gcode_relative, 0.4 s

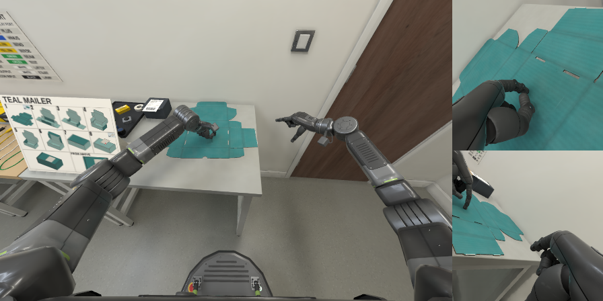R 626 -267 930, 37 37 -85, 60 60 53, 72, tips 15 -12 123, 15 106 124, 6 44 75, -10 40 67, -21 39 59. L 616 98 864, -4 2 -100, -94 34 5, 0, tips 33 -78 95, 29 -110 121, 6 -40 64, -10 -38 59, -22 -37 55. Base. Camera 92 -1 1384, 67 1 -75, 1 -100 0

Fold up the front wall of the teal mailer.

T1 G91 G1 X-0.3 Y0.2 Z-0.2 A0.0 B0.0 C0.0 S71.7
T2 G91 G1 X-4.0 Y-2.2 Z-2.3
